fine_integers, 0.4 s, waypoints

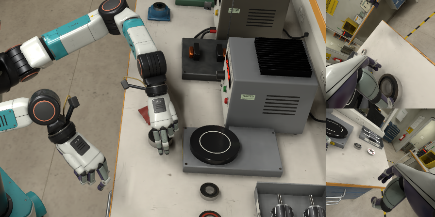R 669 48 122, 1 2 -100, 96 26 1, 50, tips 15 15 122, 24 80 123, 6 80 123, -9 31 78, -18 32 70. L 618 337 30, 9 17 -98, -82 58 2, 88, tips 14 5 122, 23 -97 121, 6 -98 123, -9 -32 79, -18 -32 71. Camera 1336 -419 1075, -51 54 -67, 69 72 5
66926,4786,12175,-19055,-24923,-251,4964,1496,1542,12170,2388,7982,12312,638,8032,12264,-893,3133,7846,-1829,3196,7023,61798,33716,2983,-13693,26448,1596,8805,1382,515,12158,2342,-9748,12102,626,-9833,12295,-894,-3154,7862,-1849,-3233,7055

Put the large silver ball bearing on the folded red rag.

67006,4859,12152,-19053,-24924,-234,4978,1498,1573,12169,2386,7942,12312,634,7979,12259,-921,3145,7756,-1806,3222,7099,60744,34145,4088,-13646,26422,1249,8416,1640,174,12219,2338,-9762,12084,622,-9851,12294,-900,-3137,7805,-1824,-3260,7121
